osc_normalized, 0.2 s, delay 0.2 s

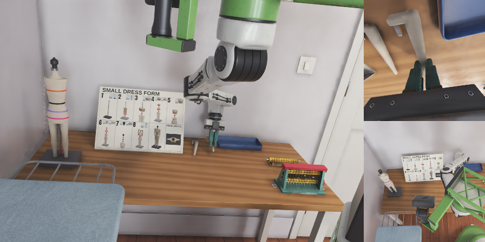R 578 -468 45, -21 30 -93, -81 -58 0, 11. Base. Camera 48 711 683, 48 -79 -38, -82 -56 10

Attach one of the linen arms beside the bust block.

[0.125, 0.162, 0.174, -0.122, -0.092, -0.002, 1.00, 0.000, 0.000, 0.000]
